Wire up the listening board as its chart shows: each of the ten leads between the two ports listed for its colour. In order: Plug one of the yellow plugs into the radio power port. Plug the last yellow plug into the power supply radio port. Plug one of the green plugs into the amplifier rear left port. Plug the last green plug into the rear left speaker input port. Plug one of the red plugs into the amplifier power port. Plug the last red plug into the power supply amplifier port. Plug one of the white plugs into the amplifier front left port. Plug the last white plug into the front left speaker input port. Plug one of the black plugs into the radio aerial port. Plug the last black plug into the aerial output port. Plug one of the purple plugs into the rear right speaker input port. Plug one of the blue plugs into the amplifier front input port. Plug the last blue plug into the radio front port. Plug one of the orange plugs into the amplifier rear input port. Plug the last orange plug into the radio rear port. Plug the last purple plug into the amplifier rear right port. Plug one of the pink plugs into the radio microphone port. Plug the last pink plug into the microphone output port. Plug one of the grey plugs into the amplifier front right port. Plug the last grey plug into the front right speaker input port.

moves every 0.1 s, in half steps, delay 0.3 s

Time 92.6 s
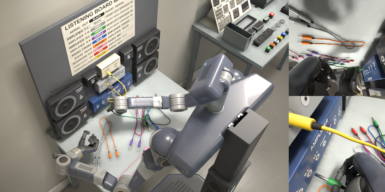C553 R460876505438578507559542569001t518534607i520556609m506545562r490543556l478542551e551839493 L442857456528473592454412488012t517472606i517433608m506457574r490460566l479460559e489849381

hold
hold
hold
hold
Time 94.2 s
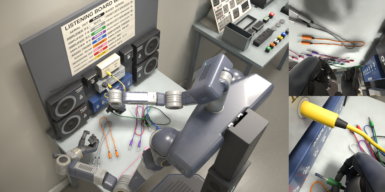C553 R461877504450586494564542565002t518534607i518556609m506545562r490543556l478542551e545833492 L442857457528473592454412488012t517472606i517433608m506457574r490460566l479460559e489849381

hold
R504498502
hold
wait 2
R498498502505500507500
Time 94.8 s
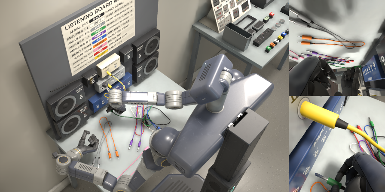C553 R461877504450586494564542565002t518534607i518556609m506545562r490543556l478542551e546833492 L442857457528473592454412488012t517472606i517433608m506457574r490460566l479460559e489849381

R495500505510498515500
R495500507512498517500
R495498509512500517500
R497498504509500511500e509506507
hold
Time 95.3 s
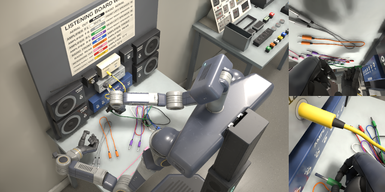C553 R460877504445584497561542567002t518534607i518556609m506545562r490543556l478542551e547835492 L442857457528473592454412488012t517472606i517433608m506457574r490460566l479460559e489849381

hold
hold
R504498502
hold
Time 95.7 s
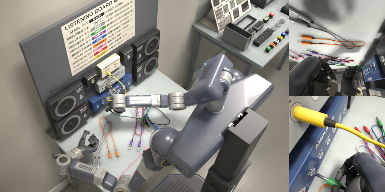C553 R458877505439579502558542570002t518534607i518556609m506545562r490543556l478542551e550837494 L442857457528473592454412488012t517472606i517433608m506457574r490460566l479460559e489849381

R502498504
R499498506498502500500
R495498509
R495498507500500500500
